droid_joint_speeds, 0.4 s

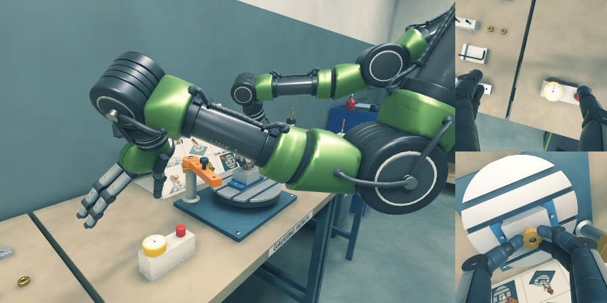R joints -34 48 37 -22 -104 -50, 608 111 134, 3 18 -98, 13 97 18, 17, tips 0 -18 144, 12 16 146, -12 17 146. L joints 45 14 96 41 -106 63, 509 535 181, 37 23 -90, 26 -96 -13, 126, tips 0 75 145, 12 -74 147, -12 -74 147. Torso joints 801. Base. Camera 72 688 427, 70 -64 -31, -66 -75 3

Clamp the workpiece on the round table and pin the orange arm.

[0.09, 0.11, -0.23, 1.02, -0.10, 2.11, 0.98, 0.000, 0.000, 0.000, 0.000, 0.000, 0.000, 0.000, 0.000, 0.000, 0.00, 0.00, 0.00, 0.00, 0.00, 0.00, 0.00, 0.000, 0.000, 0.000, 0.000, 0.000, 0.000, 0.000, 0.000, 0.000, 0.000, 0.000, 0.000, 0.000]
